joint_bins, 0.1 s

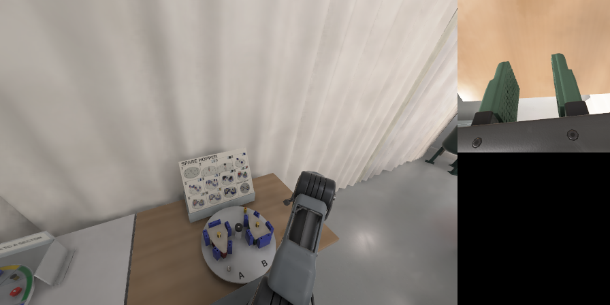R joints 54 57 77 0 47 -149, 380 -446 907, 0 0 -100, 100 8 0, 35. Torso joints 594. Base. Camera 22 132 1643, 78 -33 -54, -39 -92 0

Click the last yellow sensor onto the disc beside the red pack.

135 137 113 128 135 121 95 128 128 128 128
